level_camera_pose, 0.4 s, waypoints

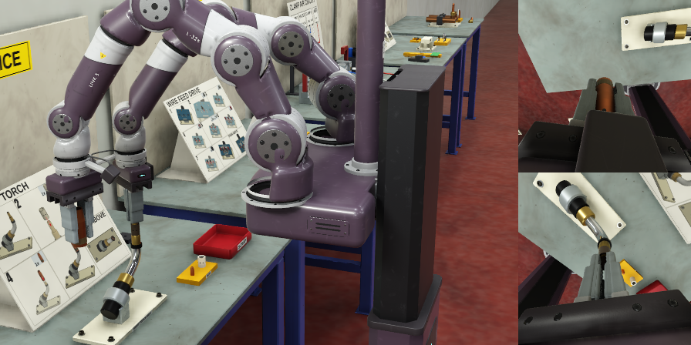R -285 651 1653, 0 100 0, -56 0 83, 8. L -349 586 1401, 0 100 0, 62 0 78, 25. Base. Camera 1668, 0 32 95, 100 1 0
R429663663500600500444500583008 L413646600500600500562500578025 B500500500

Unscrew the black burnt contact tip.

R429663663500600500413500550000 L413646600500600500562500578000
